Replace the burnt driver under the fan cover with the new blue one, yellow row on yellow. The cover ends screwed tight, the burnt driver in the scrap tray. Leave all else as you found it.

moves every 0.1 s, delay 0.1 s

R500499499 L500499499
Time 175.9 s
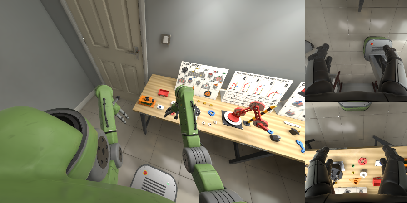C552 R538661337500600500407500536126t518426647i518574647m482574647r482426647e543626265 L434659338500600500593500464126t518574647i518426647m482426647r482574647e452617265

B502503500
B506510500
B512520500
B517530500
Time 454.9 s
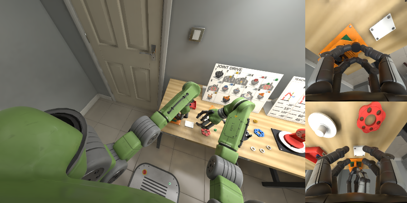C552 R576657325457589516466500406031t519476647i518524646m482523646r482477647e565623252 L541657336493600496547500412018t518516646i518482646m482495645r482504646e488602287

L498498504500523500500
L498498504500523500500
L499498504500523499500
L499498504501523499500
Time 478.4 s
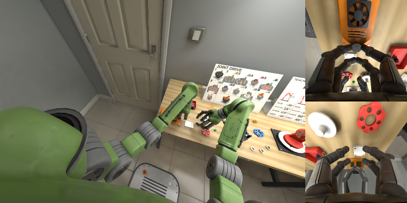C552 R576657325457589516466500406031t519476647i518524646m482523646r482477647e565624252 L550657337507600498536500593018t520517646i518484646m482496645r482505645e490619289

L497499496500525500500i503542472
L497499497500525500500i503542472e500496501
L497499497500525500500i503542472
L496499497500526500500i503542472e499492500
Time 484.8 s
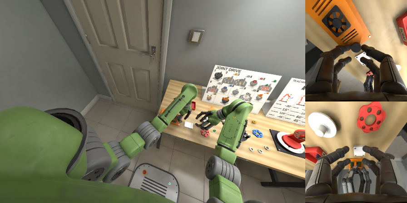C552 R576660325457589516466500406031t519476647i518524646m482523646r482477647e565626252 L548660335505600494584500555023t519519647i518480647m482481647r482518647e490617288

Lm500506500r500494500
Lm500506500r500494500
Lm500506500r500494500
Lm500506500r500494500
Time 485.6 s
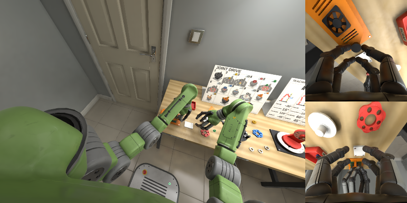C552 R576660325457589515466500406031t519476647i518524646m482523646r482477647e565626252 L548660335505600494584500555020t519518646i518482646m482494646r482505646e490617288

Lt500470483i500543472m500539469r500461468
Lr500461469
Lm500538471
Lt499471484r500462470
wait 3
L499498499500503500500
L498498499500508500500
L498498499500512500500
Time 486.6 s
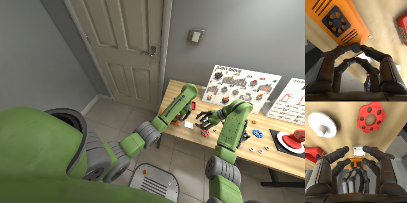C552 R576660325457589515466500406031t519476647i518524646m482523646r482477647e565626252 L548660335505600493584500554018t518516645i518483646m482495645r482504645e490617288

L498498498501514500500
L498498498501514500500
L498499499500513500500
L497499500500513500500
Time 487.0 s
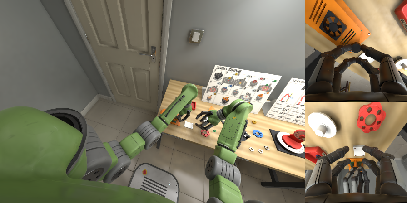C552 R576660325457589516466500406031t519476647i518524646m482523646r482477647e565626252 L547660334503600493593500537018t519516645i518483646m482495645r482504645e490618289

L497499500500514500500
L498499499500511500500
L498499499501506500500
hold
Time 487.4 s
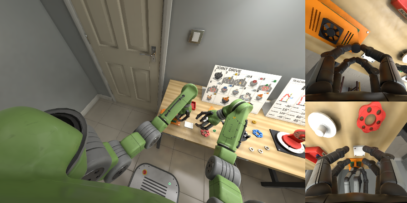C552 R576660325457589516466500406031t519476647i518524646m482523646r482477647e565626252 L547660334502600492598500521018t520516645i518483646m482495645r482504645e490618289

hold
hold
Rt500494500i500506500m500506500r500494500 Lt500485494i500524490m500522488r500478488
Rt500489500i500511500m500511500r500489500 Lt500499500i500501500m500501500r500499500
Lt500501500i500499500m500499500r500501500
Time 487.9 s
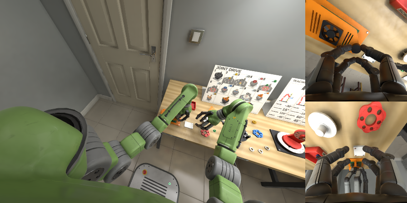C552 R576660325457589515466500406034t519475647i518525647m482524646r482475647e565626252 L546660334501600493598500519018t519516645i518483646m482495645r482504645e490618288

Lt499501500i500499500m500499500
Ri500502500 Lt500501499i500499499m500499499r500501499
Lt500502499i500499499m500498499r500502499
Lt500510500i500492499m500487500r500513500
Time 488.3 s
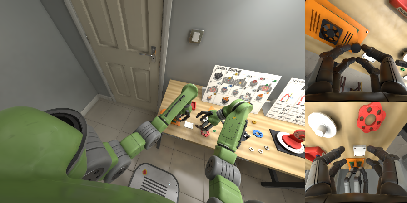C552 R576660325457589516466500406053t519466647i518534647m482534646r482466647e565626252 L547660334501600493598500519024t519519645i518479646m482492646r482507646e490618289

Lt499516501i500485500m500479501r500523501
Lt499516501i500485500m500477501r500524501
Lt499509501i500492501
Lt500502500i500498500
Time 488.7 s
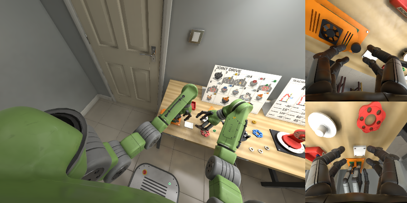C552 R576660325457589516466500406053t519465647i518534647m482534646r482466647e565626252 L547660334501600493598500519054t518535646i518466646m482471646r482529646e490618289

Lt500498500r500504500
L499497499i500501500
L499494499
R499497497499500499500 L499489499
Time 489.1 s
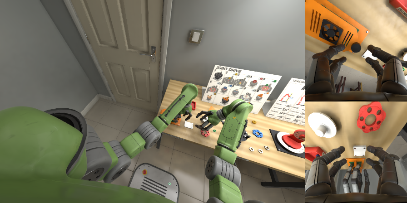C552 R576660325457589515466500406053t519465647i518534647m482534646r482466647e565626252 L547659334501600493598500519054t518535646i518465646m482466646r482534646e490618289

R499494493499500497500 L497483499
R500492490499500496500 L491481499500497500500
R501491489499500496500 L483486498500491500500
R501490489498500496500 L477492498500487501500e484490492
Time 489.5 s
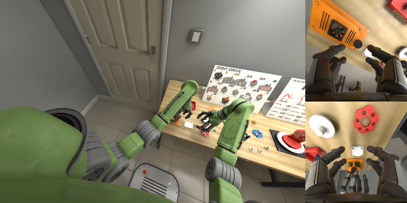C552 R577657322461591514466500406053t519465647i518534647m482534646r482466647e564624251 L544653334502600493597500522053t518535646i518466646m482466646r482534646e489614288

R500491488498500496500 L476494497501485501500
R500491489498500496500 L477495496501485501500e483492489
R501493489498500496500 L476497496501485501500
R501491489499499495500 L477495497501485501500e484492489
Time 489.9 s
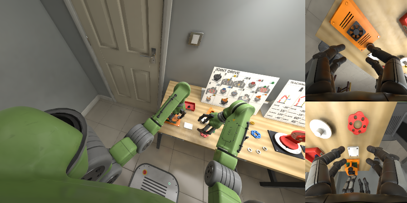C552 R578658318466593512466500406053t519465647i518534647m482534646r482466647e562625247 L535655333502600495590500543053t518535646i518466646m482466646r482534646e482616284

R500493488498499495500 L478497496501486501500
R500491488498500495500 L478495496501486501500
R500493487498500496500 L477497496501485501500
R501492489499500496500 L477496497501485501500
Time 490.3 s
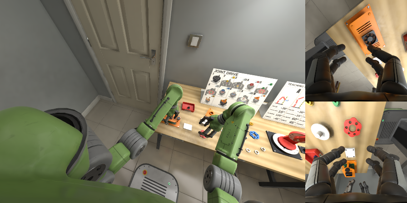C552 R579658313473596510466500406053t519465647i518534647m482534646r482466647e559623244 L525656332502600497578500562053t518535646i518466646m482466646r482534646e475616279

R501492490499500496500 L476496497500485501500e489502493
R501491490498500496500 L476496498500486502500
R501492490498500496500 L476496498501486502500e490503493
R500494492498500497500 L475496498501485501500
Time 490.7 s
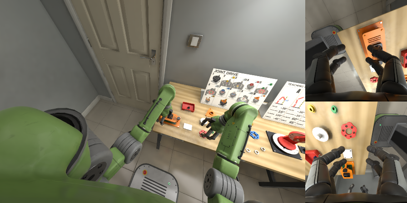C552 R580655309479597508466500406053t519465647i518534647m482534646r482466647e557620241 L515655332501600499563500578053t518535646i518466646m482466646r482534646e469617275

R500497495499500498500 L475496498501485501500
L480497498501489501500e493501494
L490498499500495501500
R499499500
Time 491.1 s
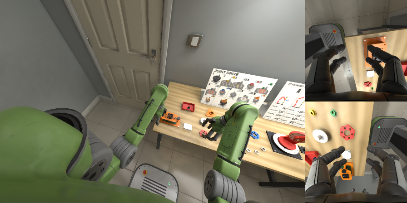C552 R580653307481598507466500406053t519465647i518534647m482534646r482466647e557618239 L506653331501600501547499588053t518535646i518466646m482466646r482534646e465617271

L500500500
hold
hold
hold
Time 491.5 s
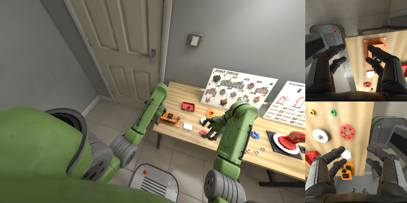C552 R580653307481598507466500406053t519465647i518534647m482534646r482466647e556618239 L506653331500600500547500588053t518535646i518466646m482466646r482534646e464617271

hold
hold
hold
hold
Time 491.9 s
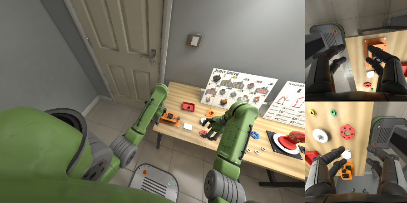C552 R580653307481598507466500406053t519465647i518534647m482534646r482466647e557618239 L506653331500600500547500588053t518535646i518466646m482466646r482534646e464617271

hold
hold
hold
hold
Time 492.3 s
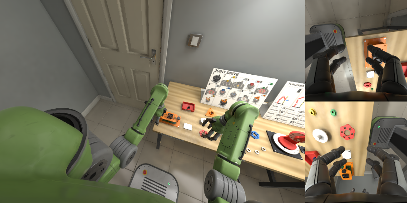C552 R580653307481598507466500406053t519465647i518534647m482534646r482466647e557618239 L506653331500600500547500588053t518535646i518466646m482466646r482534646e464617271

done
